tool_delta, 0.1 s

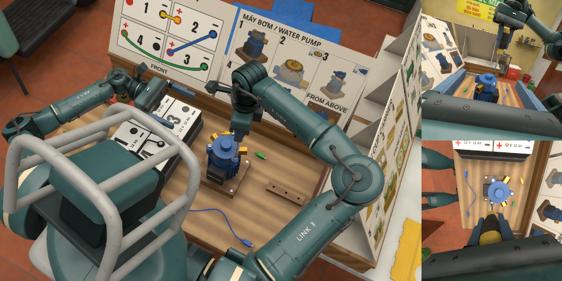R 101 851 552, -1 100 0, 20 0 98, 29. L -56 919 666, 88 1 -47, -47 -1 -88, 110. Base. Camera 1163, 3 85 52, 100 -3 0

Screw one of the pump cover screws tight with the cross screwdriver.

R500500497500500499471 L500500500 B500500500
